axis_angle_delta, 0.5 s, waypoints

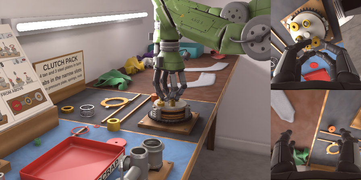R 455 -338 141, 1 0 -100, -12 99 0, 126, tips 18 -74 147, 18 74 147, -18 74 147, -18 -74 147. L 370 -15 105, -1 0 -100, -80 61 0, 18, tips 18 16 146, 18 -18 146, -18 -7 143, -18 7 142. Base. Camera 247 833 391, 25 -92 -29, -96 -26 -1

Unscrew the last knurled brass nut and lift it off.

right position: 0.0 0.0 0.0
left position: -1.8 0.2 0.1; rotation: 0.00 -0.01 1.00 64.2; gripper: 0.2; thumb: 0.0 -1.7 -0.7; index: 0.0 2.5 -1.0; middle: 0.0 1.2 -0.5; ring: 0.0 -1.2 -0.5
base: 0.0 0.0 0.0
